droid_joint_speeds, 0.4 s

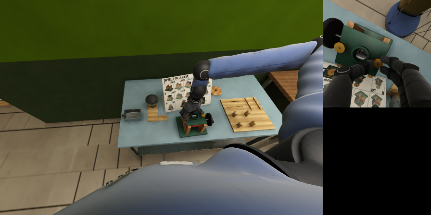R joints 81 57 -105 135 -77 -19 61, 478 -281 178, 0 0 -100, -26 97 0, 14, tips 0 -19 177, 15 18 178, -15 18 178. Torso joints 926. Base. Camera 125 -22 895, 53 -11 -84, -20 -98 0

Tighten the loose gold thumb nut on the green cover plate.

[-0.05, 0.00, 0.06, 0.01, -0.04, -0.02, 1.24, 0.93, 0.000, 0.000, 0.000, 0.000, 0.000, 0.000, 0.000, 0.000, 0.000, 0.000, 0.000, 0.000, 0.000]
